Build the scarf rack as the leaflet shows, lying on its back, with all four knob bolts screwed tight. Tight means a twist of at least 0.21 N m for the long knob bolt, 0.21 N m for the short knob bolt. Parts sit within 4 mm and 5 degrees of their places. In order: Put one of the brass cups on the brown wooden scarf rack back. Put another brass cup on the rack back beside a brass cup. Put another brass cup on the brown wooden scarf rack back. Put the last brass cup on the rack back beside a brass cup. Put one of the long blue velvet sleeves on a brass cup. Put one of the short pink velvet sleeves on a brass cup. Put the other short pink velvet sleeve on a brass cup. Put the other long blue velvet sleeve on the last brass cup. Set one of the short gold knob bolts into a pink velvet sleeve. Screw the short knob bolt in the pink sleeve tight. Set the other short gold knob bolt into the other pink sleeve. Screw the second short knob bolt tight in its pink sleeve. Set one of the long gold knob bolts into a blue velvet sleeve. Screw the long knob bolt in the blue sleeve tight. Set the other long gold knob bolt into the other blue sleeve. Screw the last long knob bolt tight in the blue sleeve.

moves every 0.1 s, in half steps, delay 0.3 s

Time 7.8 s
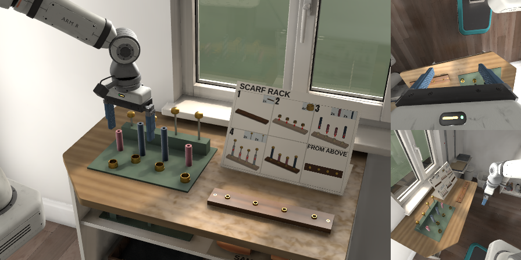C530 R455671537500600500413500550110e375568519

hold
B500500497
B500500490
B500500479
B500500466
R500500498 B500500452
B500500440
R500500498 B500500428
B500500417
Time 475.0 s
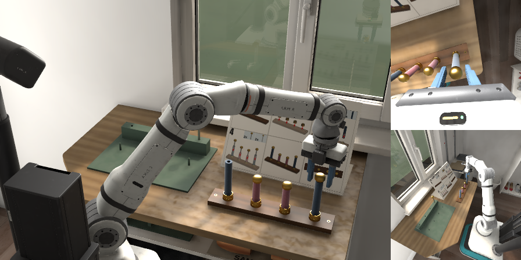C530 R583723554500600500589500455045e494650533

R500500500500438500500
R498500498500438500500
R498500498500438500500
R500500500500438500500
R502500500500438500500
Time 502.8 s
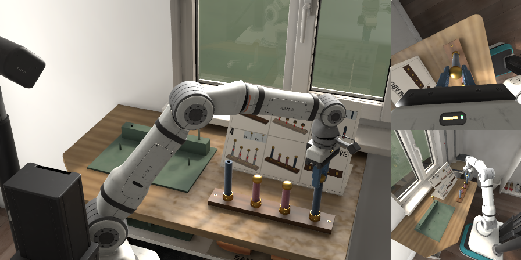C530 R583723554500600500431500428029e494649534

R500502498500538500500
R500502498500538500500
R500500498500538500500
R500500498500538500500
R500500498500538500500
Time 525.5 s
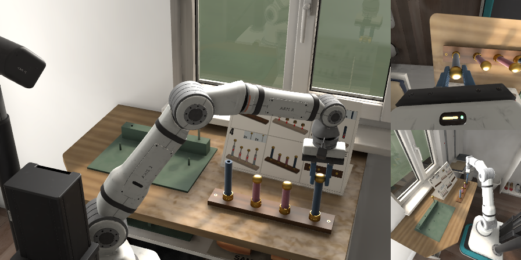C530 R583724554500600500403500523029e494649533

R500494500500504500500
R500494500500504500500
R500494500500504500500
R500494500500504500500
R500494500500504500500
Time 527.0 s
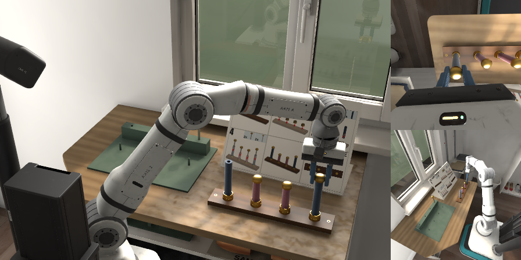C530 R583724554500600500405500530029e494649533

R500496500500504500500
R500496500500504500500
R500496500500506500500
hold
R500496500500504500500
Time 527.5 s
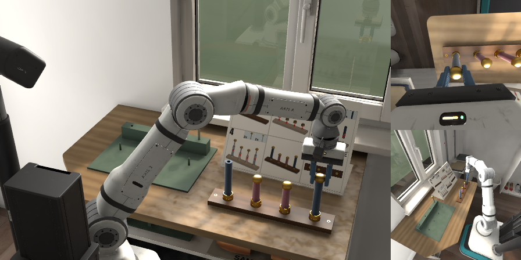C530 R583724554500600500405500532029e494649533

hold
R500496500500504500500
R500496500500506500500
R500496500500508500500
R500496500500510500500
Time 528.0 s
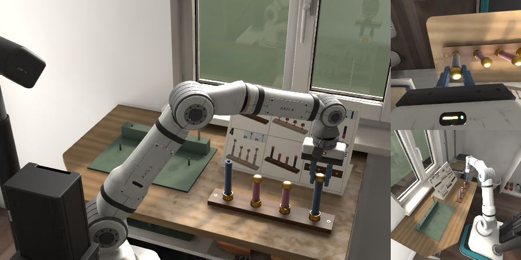C530 R583724554500600500406500534029e494649533

R500496500500510500500
hold
R500500500500498500500
hold
hold
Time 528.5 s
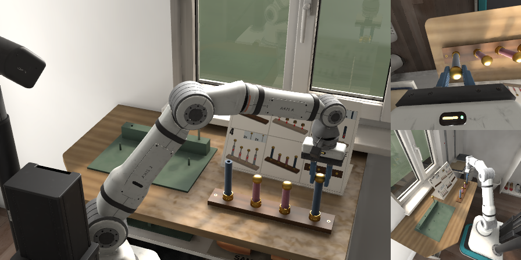C530 R583724554500600500408500540029e494649533

hold
hold
R500500500500500500500
R500500498500502500500
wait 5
R500500498500508500500
R500500500500512500500
R500500500500510500500
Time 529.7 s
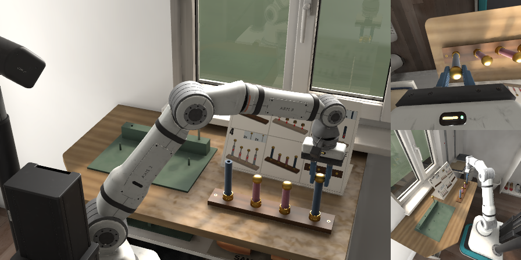C530 R583724554500600500408500539029e494649533

hold
hold
hold
hold
hold
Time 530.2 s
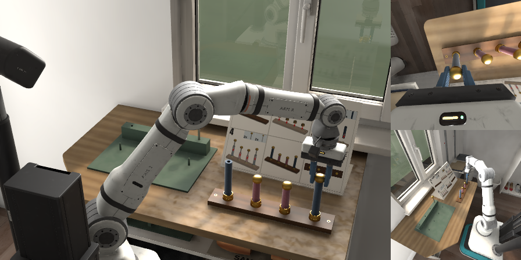C530 R583724554500600500410500544029e494649533

hold
R500502500
hold
hold
R500504500500506500500
R500504500500512500500
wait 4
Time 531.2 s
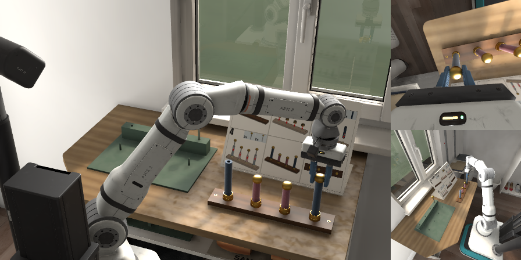C530 R583724554500600500412500548029e494649533

hold
R500504500500506500500
R500504500500510500500
hold
hold
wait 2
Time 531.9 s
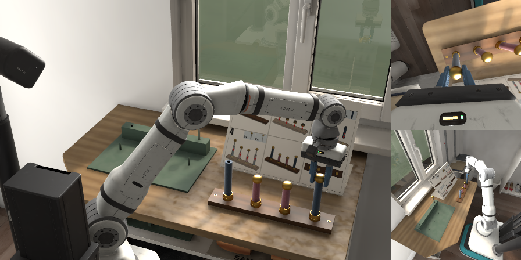C530 R583724554500600500414500551029e494649533

hold
R500504500500508500500
R500504500500514500500
hold
hold
hold
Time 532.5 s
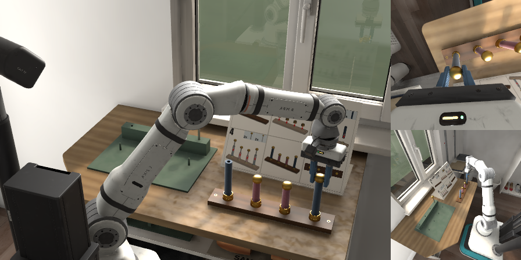C530 R583724554500600500416500555029e494649533

hold
hold
R500504500500508500500
R500504500500512500500
hold
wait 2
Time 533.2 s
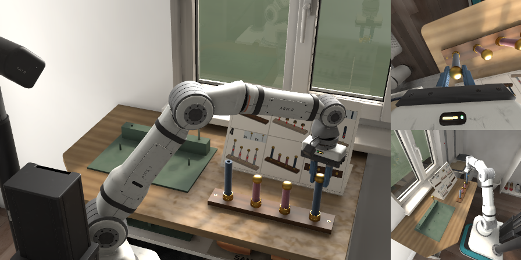C530 R583724554500600500418500557029e494649533

hold
hold
R500504498500508502500
R500504498500512502500
R500504498500510500500
hold
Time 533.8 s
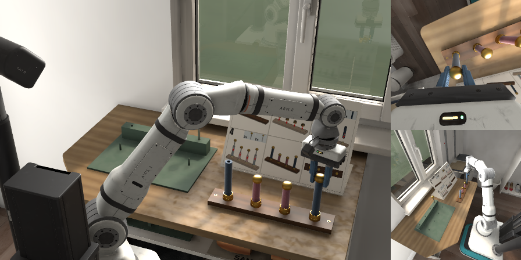C530 R583724554500600500420500560029e494649533

hold
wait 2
R500504500500508500500
R500504500500512500500
hold
hold
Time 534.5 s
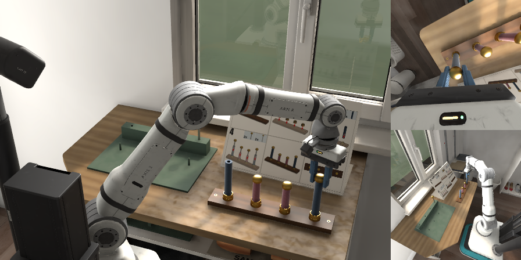C530 R583724554500600500423500564029e494649533

R500502500500502500500
hold
hold
R500502500500508500500
R500502500500512500500
hold
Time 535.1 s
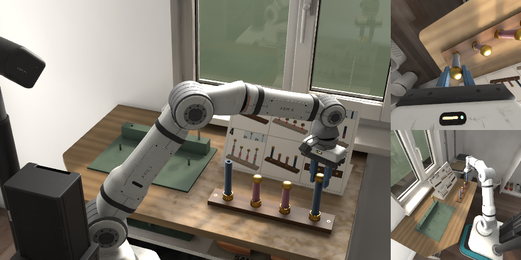C530 R583724554500600500427500568029e494649533

hold
hold
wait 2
R500502500500506500500
R500502500500510500500
R500502500500512500500
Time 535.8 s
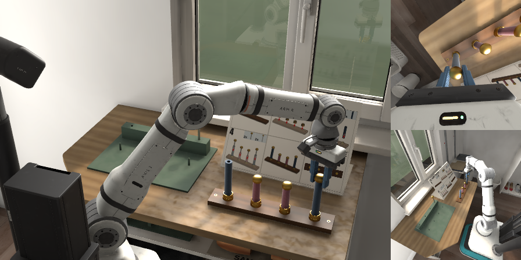C530 R583724554500600500430500572029e494649533

R500502500500512500500
R500502500500510502500
R500502500500510502500
R500502500500512500500
R500502500500512500500
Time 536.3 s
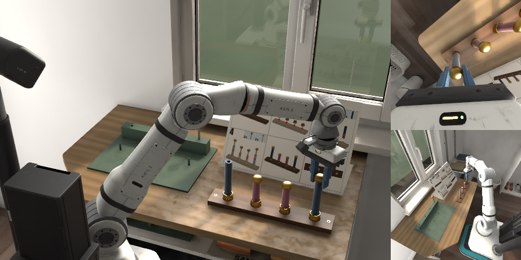C530 R583724554500600500436500577029e494649533

hold
hold
hold
hold
hold
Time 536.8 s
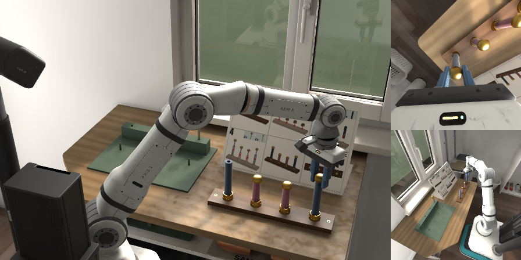C530 R583724554500600500441500581029e494649533

R500502500500514500500
R500502500500526500500
R500502500500530500500
R500502500500530500500
R500502500500530500500
R500500500500528500500
R500500500500530500500
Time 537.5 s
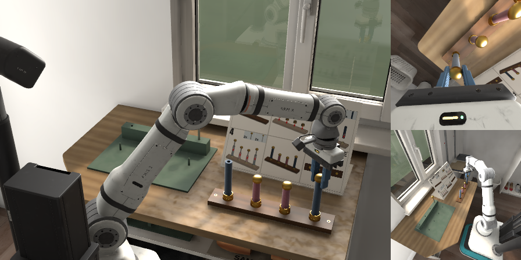C530 R583724554500600500455500589029e494649533

R500500500500530500500
R500500500500498500500
hold
hold
hold
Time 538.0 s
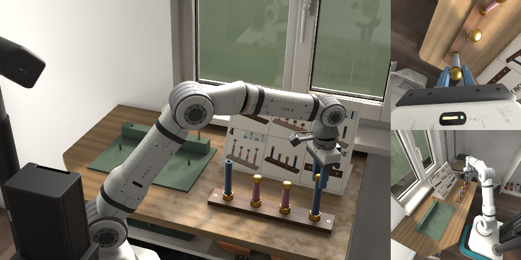C530 R583724554500600500477500597030e494649533

hold
R500500500500498500520
hold
hold
hold
hold
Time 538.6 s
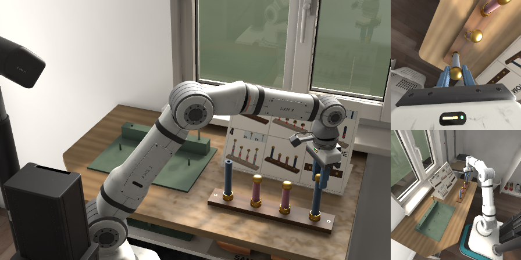C530 R583724554500600500471500596029e494649533

hold
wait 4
R500478500500500500506
R500456500
R494436505
R487430515500498500500
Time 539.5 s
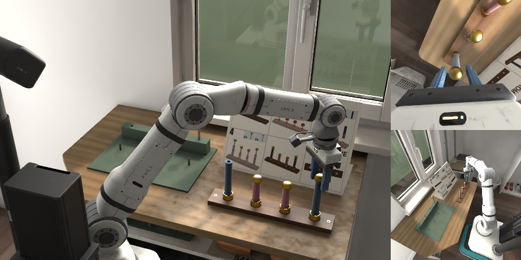C530 R583724554500600500470500596049e494649533

R465448533500490500500
R444476548500482500500
R431492557500478500500
R425498558500478500500
R425502562500478500500
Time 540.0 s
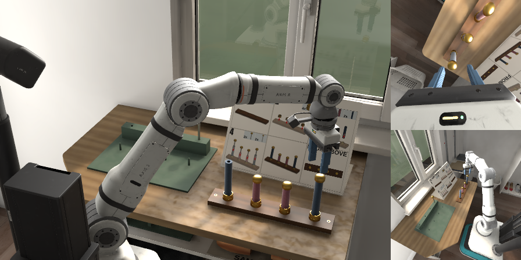C530 R578709559500600500466500594055e487645535

R424500566500478502500
R426498566500478502500
R426498566500478500500
R425498564502478500500
R425500562502480502500
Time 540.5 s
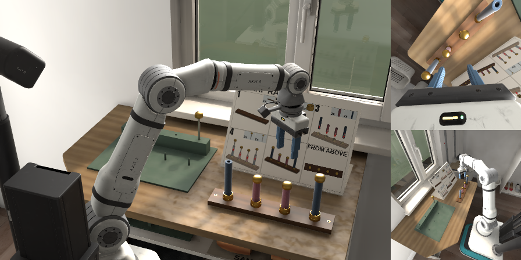C530 R560709574500600500449500586055e475639537

R425500562500480502500
R425500562500478500500
R425502562500478500500
R427502560500478502500
R429502562500478502500
